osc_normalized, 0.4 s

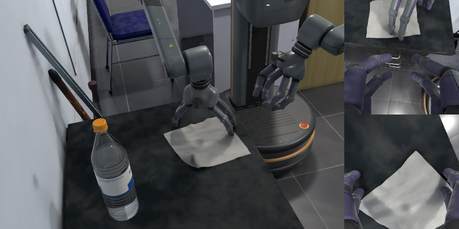R 551 -461 11, -6 4 -100, 53 85 0, 151, tips 22 -98 169, 22 99 170, -22 99 169, -22 -99 169. L 571 -247 80, 5 -58 -81, -100 -9 0, 44, tips 22 32 176, 22 -31 176, -22 -31 176, -22 31 176. Camera 1479 -692 817, -78 11 -62, 21 97 -10

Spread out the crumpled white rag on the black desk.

[0.049, -0.021, 0.217, 0.002, 0.000, 0.068, -1.00, 0.000, 0.065, 0.041, 0.000, -0.089, 0.045, 0.000, -0.074, 0.043, 0.000, 0.090, 0.046, 0.000, 0.000, 0.000, 0.000, 0.000, 0.000, 0.41, 0.000, 0.000, 0.000, 0.000, 0.000, 0.000, 0.000, 0.000, 0.000, 0.000, 0.000, 0.000]
